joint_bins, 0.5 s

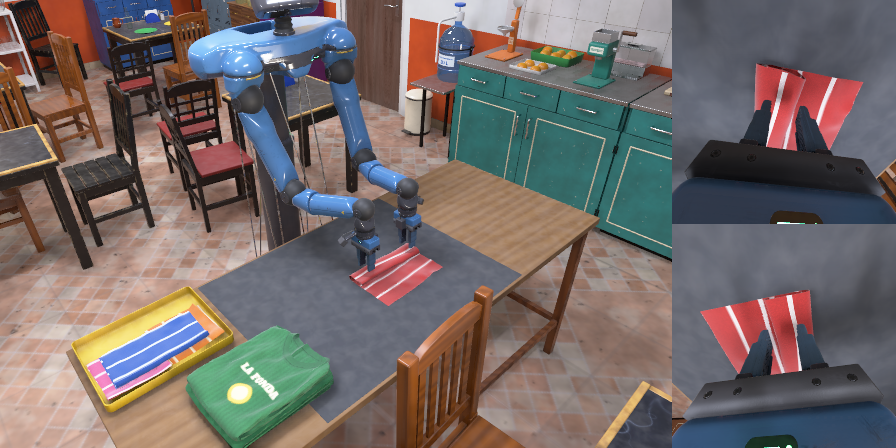R joints -10 24 80 0 -101 -79, 583 -123 870, 5 1 -100, -100 1 -5, 36. L joints -15 27 76 -1 -100 -75, 589 81 869, 5 0 -100, 100 -1 5, 36. Torso joints 701. Base. Camera 1590 -1091 1981, -64 53 -56, 66 75 -3

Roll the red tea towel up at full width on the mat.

127 121 141 127 125 127 98 127 121 141 128 126 129 98 128 128 128 128
